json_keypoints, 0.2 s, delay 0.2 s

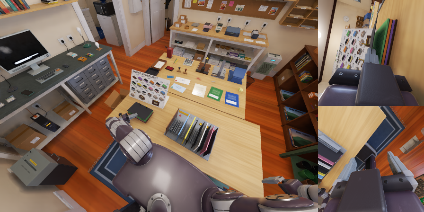R 255 -417 307, 1 -1 -100, -56 -83 0, 94. L 327 508 55, 88 -48 -7, -10 -3 -99, 1. Base. Head 33 54. Camera 2 41 914, 50 32 -81, 54 -84 0
{"right": {"points": [253.7, -416.4, 426.8, 286.6, -370.1, 306.7, 222.9, -464.7, 306.9]}, "left": {"points": [221.6, 565.1, 63.7, 325.7, 507.6, 44.4, 327.7, 508.2, 65.3]}, "base": [0.0, 0.0, 0.000], "head": [0.573, 0.937]}

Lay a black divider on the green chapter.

{"right": {"points": [253.7, -416.7, 426.8, 286.5, -370.2, 306.8, 222.9, -464.8, 306.9]}, "left": {"points": [222.2, 564.7, 62.0, 325.0, 507.0, 34.6, 329.0, 507.9, 66.3]}, "base": [0.1, -0.1, 0.000]}
